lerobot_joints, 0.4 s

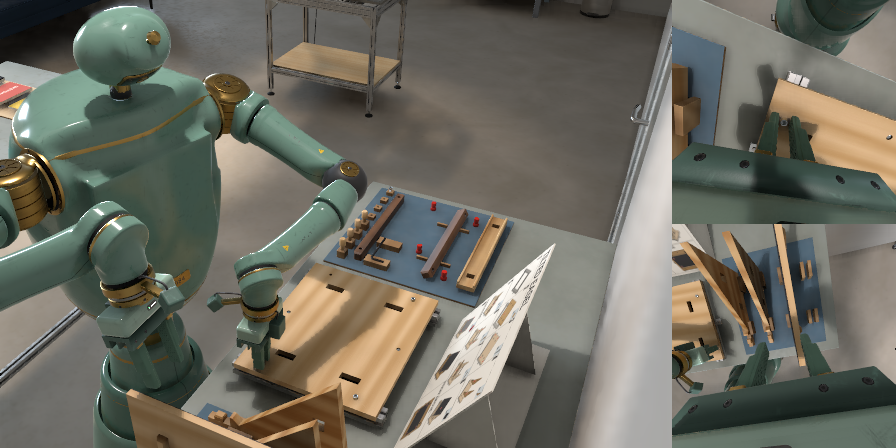R joints 97 59 -71 112 129 -120 78, 472 -279 315, 26 5 -97, 27 -96 2, 45. L joints 77 14 -97 101 101 -98 -41, 375 4 49, -1 -1 -100, -34 94 0, 16. Torso joints 381. Base. Camera 1084 -680 1037, -51 65 -56, 78 63 2
{"right_j1.pos": 96.5, "right_j2.pos": 58.7, "right_j3.pos": -70.8, "right_j4.pos": 111.8, "right_j5.pos": 129.2, "right_j6.pos": -120.4, "right_j7.pos": 77.7, "right_grip.pos": 41, "left_j1.pos": 76.8, "left_j2.pos": 14.1, "left_j3.pos": -97.1, "left_j4.pos": 100.9, "left_j5.pos": 100.8, "left_j6.pos": -98.4, "left_j7.pos": -40.7, "left_grip.pos": 14, "t1.pos": 381.1, "forward.pos": 0.0, "left.pos": 0.0, "turn_left.pos": 0.0}

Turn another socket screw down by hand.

{"right_j1.pos": 96.6, "right_j2.pos": 58.7, "right_j3.pos": -70.8, "right_j4.pos": 111.8, "right_j5.pos": 129.2, "right_j6.pos": -120.4, "right_j7.pos": 77.8, "right_grip.pos": 41, "left_j1.pos": 78.8, "left_j2.pos": 13.6, "left_j3.pos": -99.3, "left_j4.pos": 100.9, "left_j5.pos": 101.1, "left_j6.pos": -96.1, "left_j7.pos": -11.8, "left_grip.pos": 14, "t1.pos": 381.1, "forward.pos": 0.1, "left.pos": -0.1, "turn_left.pos": 0.0}
